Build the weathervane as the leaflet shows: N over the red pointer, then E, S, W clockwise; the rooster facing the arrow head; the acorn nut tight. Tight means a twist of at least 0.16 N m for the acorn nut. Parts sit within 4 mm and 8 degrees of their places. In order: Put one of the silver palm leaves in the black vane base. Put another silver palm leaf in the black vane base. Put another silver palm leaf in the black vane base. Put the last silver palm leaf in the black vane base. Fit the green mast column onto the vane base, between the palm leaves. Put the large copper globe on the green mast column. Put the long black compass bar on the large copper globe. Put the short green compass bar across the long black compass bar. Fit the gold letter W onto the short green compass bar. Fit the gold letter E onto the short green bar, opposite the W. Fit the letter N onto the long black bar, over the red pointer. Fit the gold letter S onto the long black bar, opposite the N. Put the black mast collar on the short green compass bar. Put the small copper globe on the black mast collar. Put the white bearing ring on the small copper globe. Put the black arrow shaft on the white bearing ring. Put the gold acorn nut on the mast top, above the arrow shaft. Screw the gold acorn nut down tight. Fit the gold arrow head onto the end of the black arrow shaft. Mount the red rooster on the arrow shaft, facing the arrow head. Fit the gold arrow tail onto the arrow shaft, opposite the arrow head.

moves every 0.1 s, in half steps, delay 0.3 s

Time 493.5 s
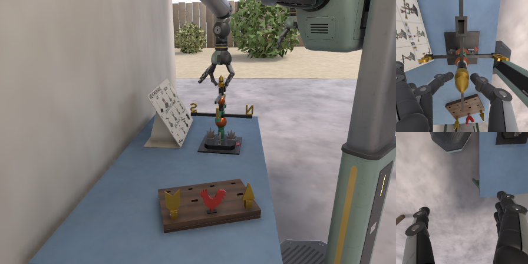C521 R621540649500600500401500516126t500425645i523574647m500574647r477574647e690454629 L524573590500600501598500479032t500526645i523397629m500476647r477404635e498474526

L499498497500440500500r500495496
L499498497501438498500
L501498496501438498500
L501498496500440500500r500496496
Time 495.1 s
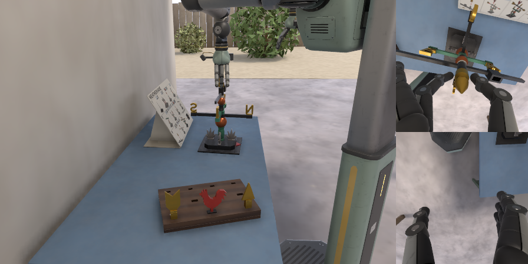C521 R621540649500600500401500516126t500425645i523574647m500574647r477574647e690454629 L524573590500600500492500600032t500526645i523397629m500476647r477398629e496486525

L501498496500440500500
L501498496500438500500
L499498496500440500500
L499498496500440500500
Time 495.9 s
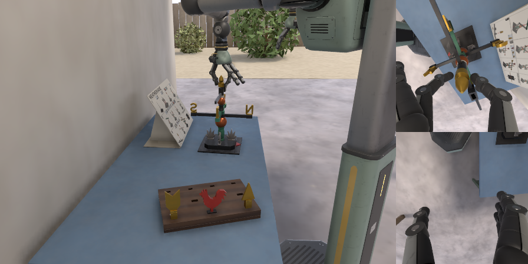C521 R621540649500600500401500516126t500425645i523574647m500574647r477574647e690454629 L524573590500600500415500553032t500526645i523397629m500476647r477397629e497488525

hold
L501498496
hold
hold
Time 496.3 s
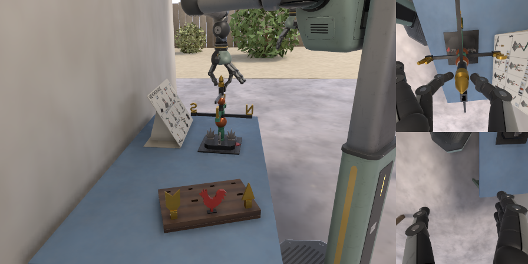C521 R621540649500600500401500516126t500425645i523574647m500574647r477574647e690454629 L524573590500600500406500535032t500526645i523397629m500476647r477397629e496488525

hold
Lt500497500m500502500
Lt500494500m500505500
Lm500505500
Lt500494500m500505500
Lt500500499m500505500
Lt500497499m500504499
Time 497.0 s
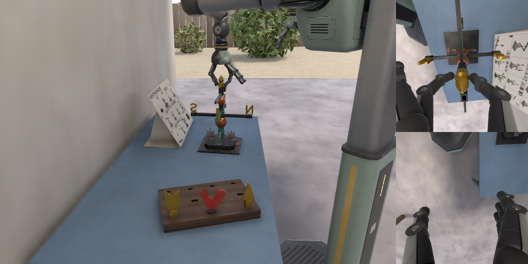C521 R621540649500600500401500516126t500425645i523574647m500574647r477574647e690454629 L524573590500600500406500535025t500522645i523397629m500479647r477397629e497488525

Lt500494498i500503503m500509497r500503503
Lt500490497i500506505m500513495r500506505
Li500506505m500513495r500506505
Lt500490497i500506505m500513495r500506505
Li500506505r500506505
Li500507505r500506505
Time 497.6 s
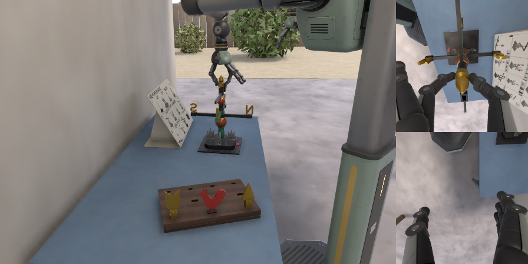C521 R621540649500600500401500516126t500425645i523574647m500574647r477574647e690454629 L524573590500600500406500535022t500521645i523401632m500481647r477401633e497488525

Li500507505r500506504
Li500507504
Li500507504r500503502
Li500506503r500504503
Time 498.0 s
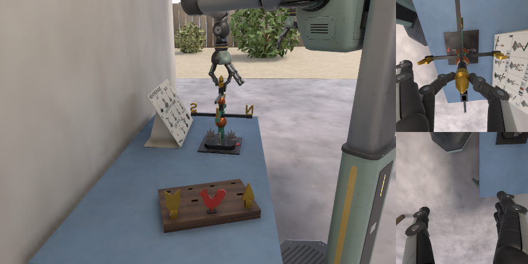C521 R621540649500600500401500516126t500425645i523574647m500574647r477574647e690454629 L524573590500600500406500535022t500521645i523408638m500481647r477408638e497488525

Li500506503
Li500505503r500501501
Li500505502r500498499
hold
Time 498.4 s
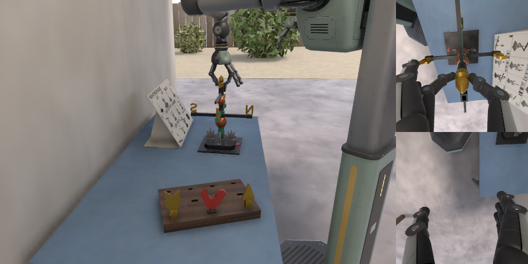C521 R621540649500600500401500516126t500425645i523574647m500574647r477574647e690454629 L524573590500600500406500535022t500521645i523416642m500481647r477412641e497488525

hold
hold
hold
hold
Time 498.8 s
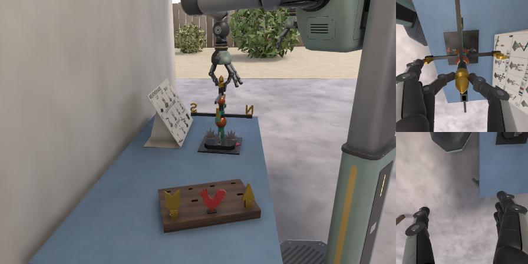C521 R621540649500600500401500516126t500425645i523574647m500574647r477574647e690454629 L524573590500600500406500535022t500521645i523422645m500481647r477411640e497488525

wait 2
L499498496500506500500
L499498496500536500500
L499498496502564501500
L501498496502578501500
L501498496500578500500
L499498496500580500500
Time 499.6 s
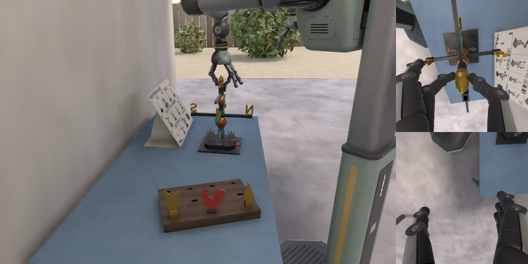C521 R621540649500600500401500517126t500425645i523574647m500574647r477574647e690454629 L524573590500600500415500552022t500521645i523422645m500481647r477411640e496487525

L499498496500578500500
L501498496502578501500
L501498498502578501500
L499498497500580500500
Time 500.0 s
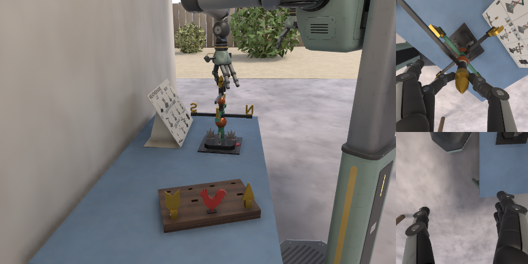C521 R621540649500600500401500516126t500425645i523574647m500574647r477574647e690454629 L524573590500600500459500591022t500521645i523422645m500481646r477411640e497485525

L499498496499580502500
L499498496501578503500
L499498497502578501500
L499498497500578500500
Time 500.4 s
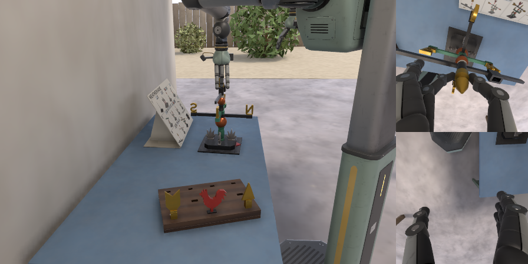C521 R621540649500600500401500516126t500425645i523574647m500574647r477574647e690454629 L524573590500600500517500598022t500521645i523422645m500481647r477411640e497482526

L499498496500578500500
L501498498500578500500
L499498497500578500500
L501498498502578501500
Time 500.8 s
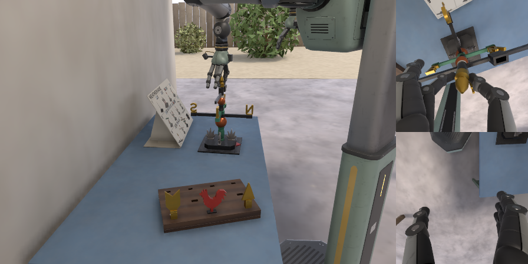C521 R621540649500600500401500517126t500425645i523574647m500574647r477574647e690454629 L524573590499600500570500572022t500521645i523422645m500481646r477411640e497479526

L501498496502578501500
L501498496500580500500
L501498498500580500500
L501498498500570500500
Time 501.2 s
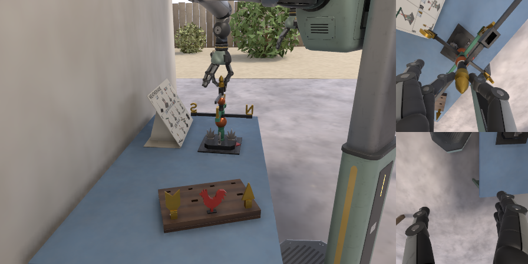C521 R621540649500600500401500516126t500425645i523574647m500574647r477574647e690454629 L524573590499600501598500521022t500520645i523422645m500481646r477411640e497476526

L501498496500542500500
hold
hold
L499498496500500500500
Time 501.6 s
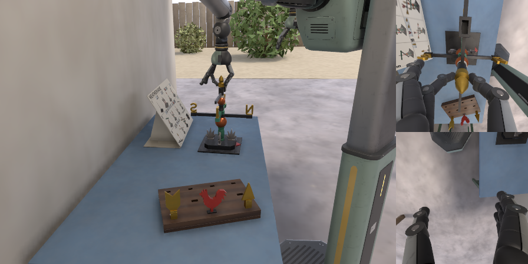C521 R621540649500600500401500516126t500425645i523574647m500574647r477574647e690454629 L524573590500600501594500467022t500520645i523422645m500481646r477411640e498473527

Lt500496499m500506498
Lt500501500m500500501
Lm500499500
Lt500501500
Lt500501500m500500499
Lt500502500m500499500
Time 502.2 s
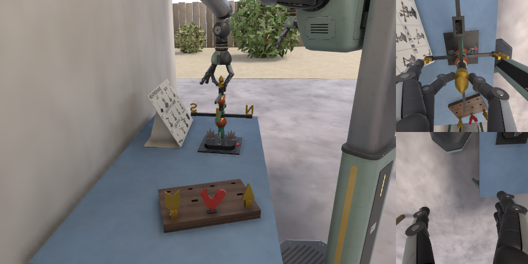C521 R621540649500600500401500517126t500425645i523574647m500574647r477574647e690454629 L524573590500600501594500465025t500522645i523422645m500479647r477411640e498473527

Lt500505500m500496500
Lt500504500
Li500491495r500495496
Li500483491m500499500r500493495
Li500483490r500492494
Li500487491r500491493
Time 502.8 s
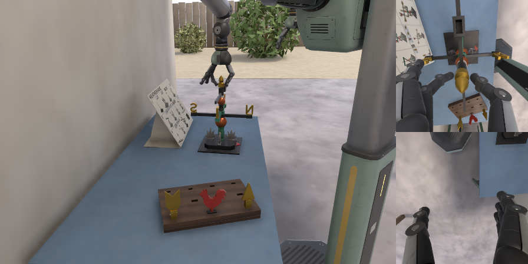C521 R621540649500600500401500516126t500425645i523574647m500574647r477574647e690454629 L524573590500600501594500465033t500526645i523420644m500476647r477411640e498473527

Li500491493r500495496
Li500493495
Lr500497497
L501498498r500497497
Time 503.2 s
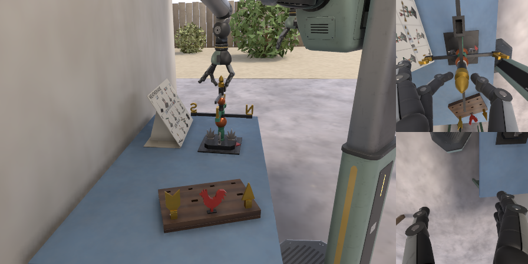C521 R621540649500600500401500516126t500425645i523574647m500574647r477574647e690454629 L524573590500600501594500465034t500526645i523402633m500475647r477401633e498473527

Li500499498
Lr500496496
Li500497497
Li500498498
hold
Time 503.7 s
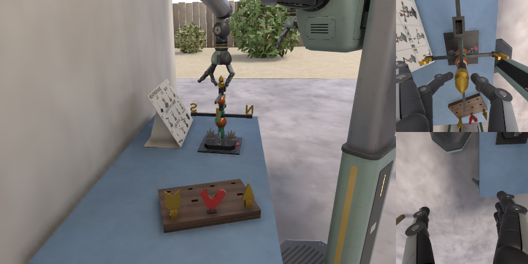C521 R621540649500600500401500516126t500425645i523574647m500574647r477574647e690454629 L524573591500600501594500465034t500526645i523401632m500475647r477400632e498473527

hold
L499500496500494500500
L499500496500472500500i500498498
L501498496500450500500
L501498498500440500500
L499498497500438500500i500494495
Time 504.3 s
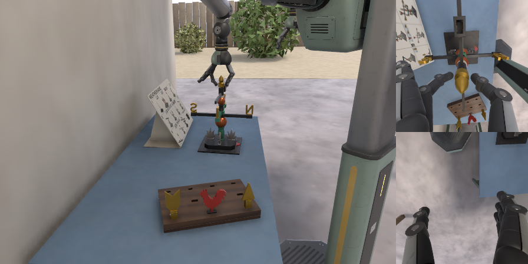C521 R621540649500600500401500516126t500425645i523574647m500574647r477574647e690454629 L524573590500600501596500474034t500526645i523402633m500475647r477400632e498473527

L499500496500440500500
L499498497502440501500i500494494
L499498497500440500500i500498498
L499498496501438498500i500498498
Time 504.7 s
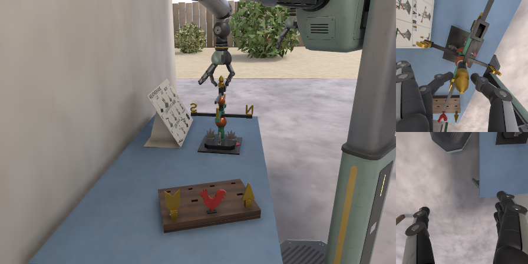C521 R621540649500600500401500516126t500425645i523574647m500574647r477574647e690454629 L524573590500600500598500520034t500526645i523400631m500475647r477400632e498476527

L501500496501440498500
L501500496500442500500
L501498498500440500500
L503498499500438500500
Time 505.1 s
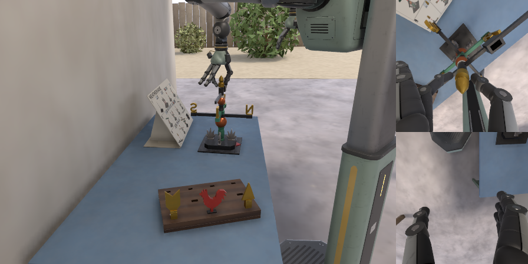C521 R621540649500600500401500516126t500425645i523574647m500574647r477574647e690454629 L524573590500600500579499562034t500526645i523399631m500475647r477400632e497480526

L501500496500440500500
L501498496500438500500
L499498497500440500500
L499498497500440500500
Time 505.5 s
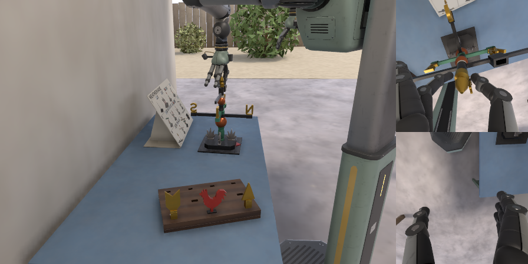C521 R621540649500600500401500516126t500425645i523574647m500574647r477574647e690454629 L524573591500600500543500590034t500526645i523399630m500475647r477400632e497482526

L499500496500440500500
L499498496500440500500
L499498496500438500500
L501498496501440498500
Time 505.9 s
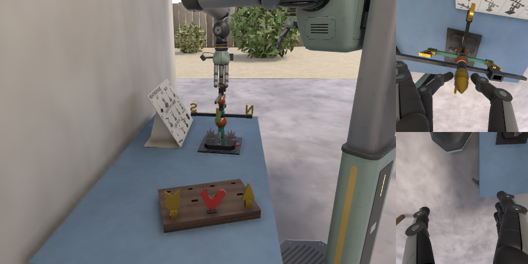C521 R621540649500600500401500516126t500425645i523574647m500574647r477574647e690454629 L524573591500600500498500600034t500526645i523399630m500475647r477400632e497485525

L501498496501440498500
L499500497500440500500
L499500497500438500500
L501498496500438500500
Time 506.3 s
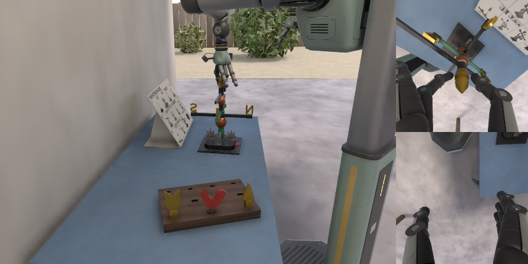C521 R621540649500600500401500516126t500425645i523574647m500574647r477574647e690454629 L524573590501600500453500589034t500526645i523399630m500475647r477400632e496488525

L501498496500440500500
L501498496500438500500
L499498496500446500500
L499498497500468500500
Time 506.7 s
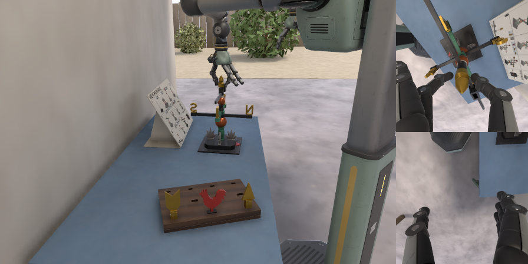C521 R621540649500600500401500516126t500425645i523574647m500574647r477574647e690454629 L524573591500600500418500558034t500526645i523399630m500475647r477400632e496489525

L499498497500490500500
hold
hold
hold
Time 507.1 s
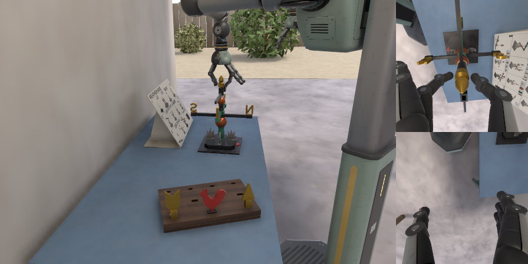C521 R621540649500600500401500516126t500425645i523574647m500574647r477574647e690454629 L524573591500600500406500535034t500526645i523399630m500475647r477400632e496489525

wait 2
Lt500497500i500499499m500503500r500497497
Lt500494500m500506500
hold
Lt500494500i500498498m500506500r500497497
Lt500494500m500501500
Lt500497498i500498498m500505498r500497497
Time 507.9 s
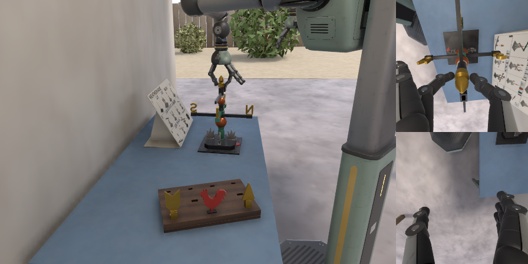C521 R621540649500600500401500516126t500425645i523574647m500574647r477574647e690454629 L524573591500600500406500535026t500522645i523400631m500479647r477401632e496489525

Lt500494497i500500499m500510496r500499499
L501500496t500491496i500504503m500515494r500502502
Li500506505m500514495r500505504
Li500505504r500506504
Li500503502r500506504
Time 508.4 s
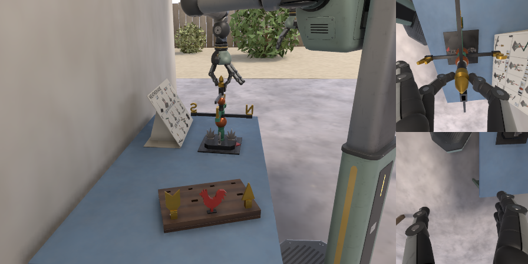C521 R621540649500600500401500516126t500425645i523574647m500574647r477574647e690454629 L524573591500600500406500535022t500520645i523403634m500481646r477403634e496489525

Li500503502r500505504
Lr500507504
Li500503502
hold
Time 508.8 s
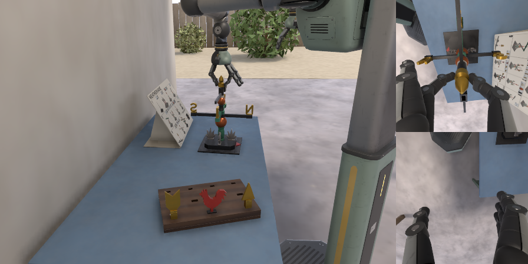C521 R621540649500600500401500516126t500425645i523574647m500574647r477574647e690454629 L524573591500600500406500535022t500520645i523409639m500481646r477409639e496489525

Li500503502r500504502
Lr500505502
hold
Lr500504502
hold
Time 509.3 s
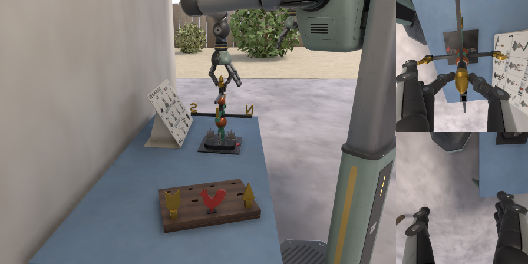C521 R621540649500600500401500516126t500425645i523574647m500574647r477574647e690454629 L524573591500600500406500535022t500520645i523412641m500481646r477417643e496489525

hold
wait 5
L501498496500508500500
L501498496500536500500
L501498496500564500500
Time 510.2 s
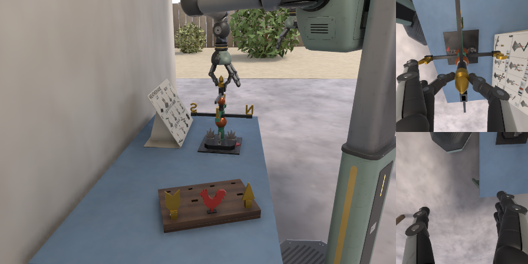C521 R621540649500600500401500516126t500425645i523574647m500574647r477574647e690454629 L524573591500600500406500535022t500520645i523413641m500481646r477422645e496489525

L501498496502576501500
L501498496502578501500
L499498496500580500500
L501498496500580500500
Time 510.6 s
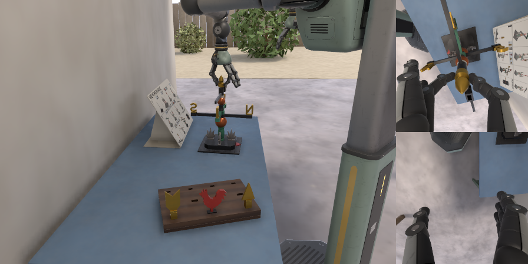C521 R621540649500600500401500516126t500425645i523574647m500574647r477574647e690454629 L524573591500600500423500563022t500520645i523413641m500481646r477422645e496487525

L501498496500580500500
L499498496500578500500
L499498497502580501500
L501498496502580501500
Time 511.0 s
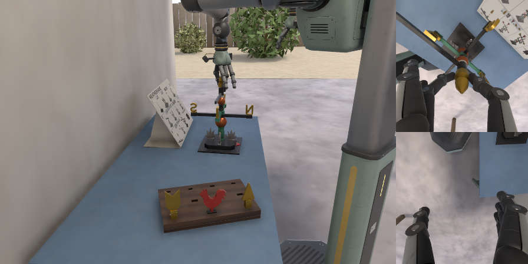C521 R621540649500600500401500516126t500425645i523574647m500574647r477574647e690454629 L524573590500600500472500596022t500520645i523413641m500481646r477422645e497484525

L499498496500576500500
L499498496500578500500
L501498496502580501500
L499498496502580501500
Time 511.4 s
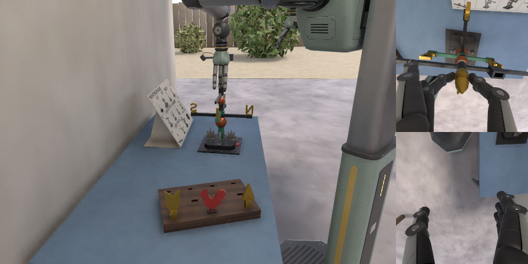C521 R621540649500600500401500516126t500425645i523574647m500574647r477574647e690454629 L524574590500600500531500595022t500520645i523413641m500481646r477422645e497482526

L499498497500578500500
L499498497499578502500
L501498496502578501500
L499498496502578501500
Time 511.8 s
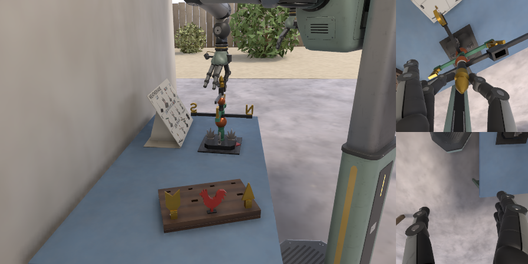C521 R621540649500600500401500516126t500425645i523574647m500574647r477574647e690454629 L524574590500600500580500561022t500520645i523413641m500481646r477422645e497478526

L499498497500578500500
L499498497500580500500
L499498497500570500500
L499498497500542500500
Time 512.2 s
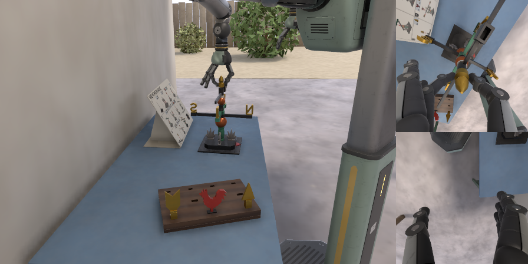C521 R621540649500600500401500516126t500425645i523574647m500574647r477574647e690454629 L524574590500600501600500505022t500520645i523413641m500481646r477422645e498475527

hold
hold
L499498496500500500500r500501500
Lt500496499m500506498
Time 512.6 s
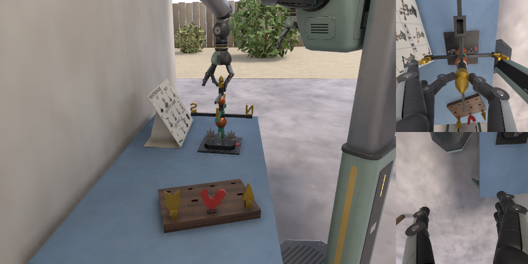C521 R621540649500600500401500516126t500425645i523574647m500574647r477574647e690454629 L524574590500600500594500465022t500520645i523413641m500481646r477422645e498473527

Lt500501500m500500501r500499500
Lm500499500r500499500
hold
Lt500501500m500499500
Lt500501500m500498500
Lt500504500m500496500
Lm500497500
Li500497498r500496498
Lt500501500i500492494r500487493
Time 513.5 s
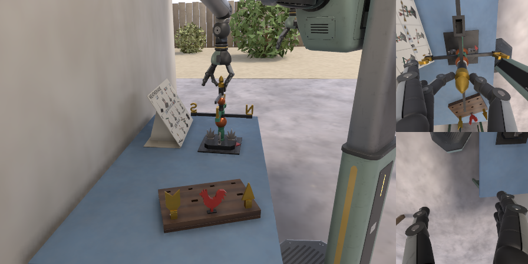C521 R621540649500600500401500516126t500425645i523574647m500574647r477574647e690454629 L524574590500600500594500465027t500523645i523413641m500478647r477421645e498473527

Li500492494r500483489
Li500491493r500483489
Li500491493r500489492
Li500493494r500492494
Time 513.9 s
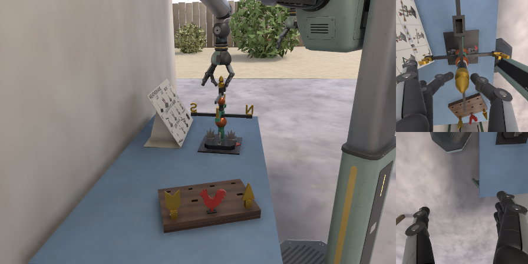C521 R621540649500600500401500516126t500425645i523574647m500574647r477574647e690454629 L524574590500600500594500465032t500526645i523409638m500476647r477414641e498473527

Li500495496
Lr500498498
hold
Lr500499499
